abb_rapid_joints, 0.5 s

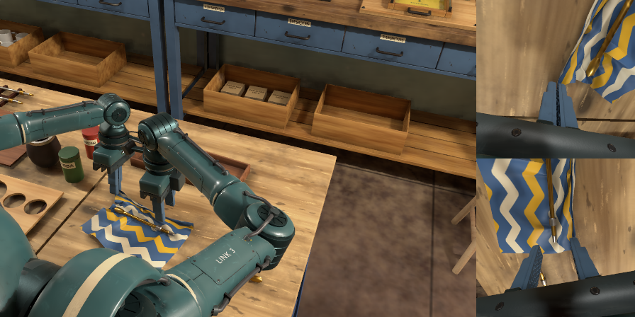R joints 69 18 -74 84 69 -96 -29, 490 -53 80, 0 0 -100, 100 1 0, 40. L joints 72 12 -79 47 79 -93 -55, 556 117 25, -20 0 -98, -98 -1 20, 2. Torso joints 387. Base. Camera -148 -415 816, 74 23 -63, 33 -94 4
T_ROB_R: MoveAbsJ [69.3,18.5,-74.2,84.5,69.3,-96.5,-28.5], vmax, fine, tool0;
T_ROB_R: g_MoveTo 39.7;
T_ROB_L: MoveAbsJ [72.1,11.6,-79.3,47.1,79.3,-92.5,-54.9], vmax, fine, tool0;
T_ROB_L: g_MoveTo 1.6;
Set_torso [386.7];
Set_base [0.0,0.0,0.0];

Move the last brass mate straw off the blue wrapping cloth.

T_ROB_R: MoveAbsJ [69.2,16.4,-74.4,83.5,68.8,-96.5,-26.8], vmax, fine, tool0;
T_ROB_R: g_MoveTo 42.7;
T_ROB_L: MoveAbsJ [72.1,11.6,-79.3,47.0,79.3,-92.5,-55.0], vmax, fine, tool0;
T_ROB_L: g_MoveTo 0.1;
Set_base [0.0,-0.2,0.0];
